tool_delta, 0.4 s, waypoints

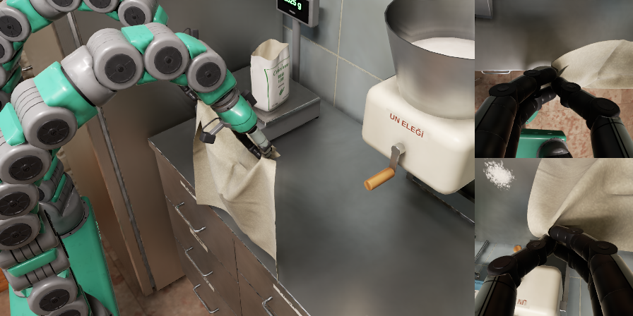R 10 660 763, 44 90 7, -52 19 83, 0, tips 0 -6 147, 12 4 148, -12 6 148. L -137 658 978, 41 91 -3, 51 -25 -82, 0, tips 0 6 147, 12 -5 148, -12 -4 148. Camera 1966, -4 66 75, 100 6 0

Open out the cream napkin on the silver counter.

R535491494t500511495i500491496m500491496 L465491494500500501501t500490496i500508496m500508496
